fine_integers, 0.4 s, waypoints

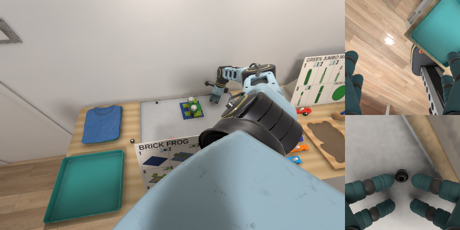R 289 -686 2, 0 0 -100, 27 -96 0, 18, tips 19 -17 109, 19 17 109, -19 17 109, -19 -17 109. L 456 340 370, 0 0 -100, 0 -100 0, 112, tips 19 66 131, 19 -66 131, -19 -66 131, -19 66 131. Base. Head -48 55. Camera 101 -55 676, 38 -43 -82, -74 -67 0
28925,-68618,241,-31085,-4317,60,1821,1872,-1700,10893,1857,1741,10925,-1857,1693,10907,-1857,-1714,10904,45578,34013,37021,31415,-3,-27,11170,1857,6611,13104,1857,-6612,13102,-1857,-6612,13102,-1857,6613,13101,0,0,0,-8372,9586

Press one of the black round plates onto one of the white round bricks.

28886,-68636,-254,-31112,-4319,70,1793,1871,-1695,10961,1857,1767,10940,-1857,1718,10921,-1857,-1760,10922,45567,34026,37016,31413,-1,-37,11170,1857,6610,13104,1857,-6612,13102,-1857,-6612,13102,-1857,6613,13101,-4,-14,0,-8368,9588
